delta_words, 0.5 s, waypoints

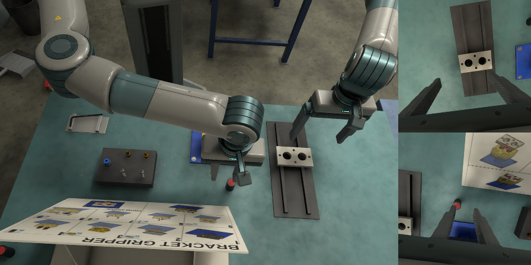R 88 678 278, 0 100 1, -100 0 5, 42. L 337 656 385, -1 100 0, -100 -1 5, 116. Base. Camera 756, 3 86 51, 100 -3 0

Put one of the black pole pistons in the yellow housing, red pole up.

R right 23 down 13 near 2 tipnear 1 L right 28 down 18 near 3 tipaway 0 B500500500
